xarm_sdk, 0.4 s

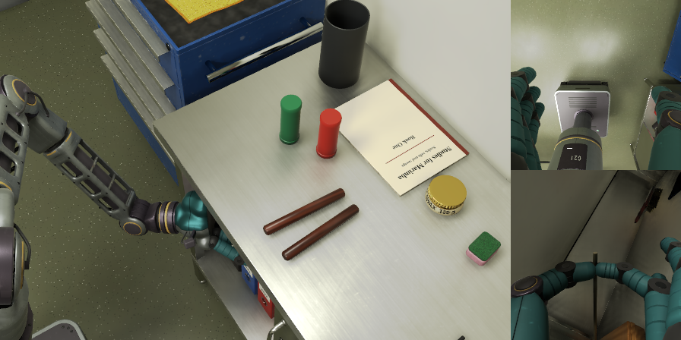R 59 -794 175, -62 -76 18, -44 15 -89, 0, tips 0 -14 208, 37 124 232, 0 11 211, -37 124 232. L 699 -127 433, 0 0 -100, 0 -100 0, 202, tips 0 120 232, 37 -117 234, 0 -117 234, -37 -117 234. Camera -630 -329 1605, 48 -30 -83, -54 -84 -1
right.set_servo_cartesian([58.8, -793.6, 175.1, -78.8, -25.3, 135.9])
right.set_gripper_position(0)
right.move_thumb(0.0, -14.5, 208.3)
right.move_index(36.8, 123.8, 232.2)
right.move_middle(0.0, 10.6, 211.1)
right.move_ring(-36.8, 124.0, 231.8)
left.set_servo_cartesian([698.9, -126.5, 433.2, -179.9, 0.1, 0.0])
left.set_gripper_position(850)
left.move_thumb(0.0, 119.5, 231.8)
left.move_index(36.8, -116.9, 234.5)
left.move_middle(0.0, -116.9, 234.5)
left.move_ring(-36.8, -116.9, 234.5)

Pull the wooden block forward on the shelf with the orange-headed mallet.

right.set_servo_cartesian([47.9, -734.9, 172.9, -82.6, -24.8, 132.4])
right.move_thumb(0.0, -2.2, 200.9)
right.move_middle(0.0, -10.9, 196.4)
right.move_ring(-36.9, 124.9, 231.8)
left.set_servo_cartesian([698.8, -126.4, 433.3, -179.9, 0.1, 0.0])
